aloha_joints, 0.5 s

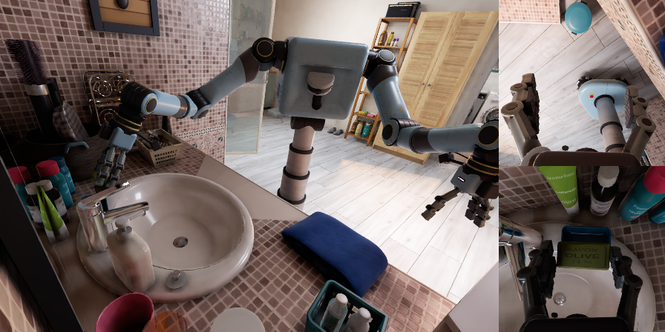R joints 31 47 75 23 -82 40, 547 -666 116, 35 -41 -84, -79 -61 -3, 72. L joints 53 0 63 0 -115 0, 615 241 104, -1 0 -100, 0 -100 0, 104. Torso joints 450. Camera 1065 -303 458, -88 4 -47, 0 100 9
[0.930, -0.001, 1.102, 0.000, -2.008, 0.000, 1.00, 0.535, 0.824, 1.316, 0.406, -1.430, 0.692, 0.69, 0.450]

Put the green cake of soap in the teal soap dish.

[0.930, 0.000, 1.103, 0.000, -2.010, 0.000, 1.00, 0.558, 0.778, 1.118, 0.393, -1.232, 0.636, 0.56, 0.450]
